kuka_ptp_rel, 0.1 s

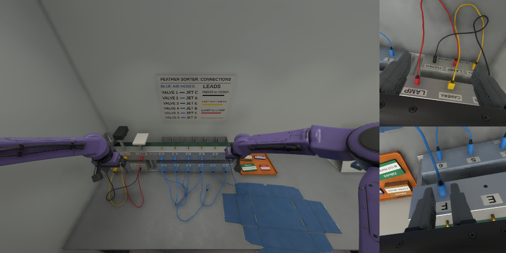R joints 126 30 28 99 -72 -40 69, 591 -229 202, 38 0 -93, 0 100 0, 26. L joints 155 41 5 115 -47 -49 42, 482 341 257, 17 0 -99, 0 100 0, 94. Torso joints 838. Base. Head 0 38. Camera 136 0 786, 79 0 -62, 0 -100 0

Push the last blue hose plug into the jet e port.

R: PTP_REL {A1 1.72, A2 -1.31, A3 -0.73, A4 2.93, A5 -1.35, A6 0.30, A7 4.40}
L: PTP_REL {A1 0.05, A2 0.04, A3 -0.06, A4 0.05, A5 -0.05, A6 0.04, A7 -0.01}
